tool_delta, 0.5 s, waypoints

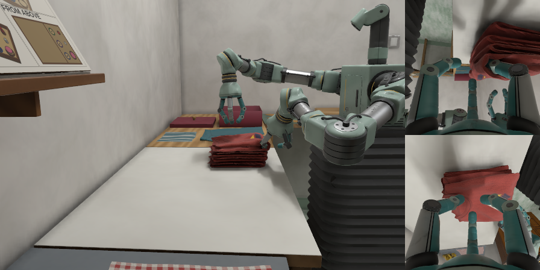R 115 213 1363, 6 99 -13, 77 -13 -63, 35, tips 0 -26 146, 22 13 147, -22 13 147. L 250 278 1244, -12 71 70, -80 35 -49, 49, tips 0 33 146, 28 -16 147, -28 -16 147. Base. Camera 368, 0 20 98, 100 2 0

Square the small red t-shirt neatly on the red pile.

R480503503503500514485t500504500i498498500m503498500 L501501501500500500502t500502500i500500500m500500500 B500500500
